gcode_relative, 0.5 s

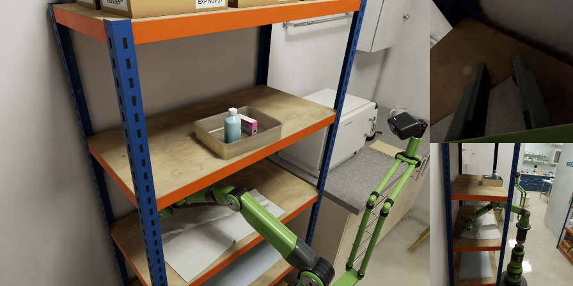R 683 246 970, 59 65 -47, 74 -67 0, 28. Camera -253 595 1875, 67 -54 -50, -63 -78 -1

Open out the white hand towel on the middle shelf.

G91 G1 X-15.5 Y-19.9 Z35.1 A0.1 B0.2 C-0.4 S28.0
